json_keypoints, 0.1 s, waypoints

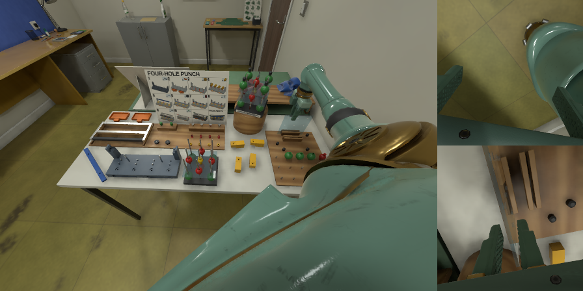R 342 -710 920, 0 0 -100, -76 65 0, 19. L 97 335 749, 0 0 -100, 0 -100 0, 110. Base. Head -38 51. Camera 109 -47 1418, 49 -39 -78, -62 -79 0
{"right": {"points": [341.9, -710.6, 1039.7, 356.5, -722.8, 919.6, 326.7, -697.6, 919.8]}, "left": {"points": [97.0, 335.3, 869.4, 96.9, 270.3, 749.4, 96.9, 400.3, 749.4]}, "base": [0.0, 0.0, 0.000], "head": [-0.666, 0.892]}

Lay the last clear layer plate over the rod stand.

{"right": {"points": [341.9, -709.8, 1036.5, 356.4, -722.4, 916.5, 326.6, -697.4, 916.6]}, "left": {"points": [97.0, 335.6, 869.5, 96.9, 270.6, 749.5, 96.9, 400.6, 749.6]}, "head": [-0.664, 0.892]}
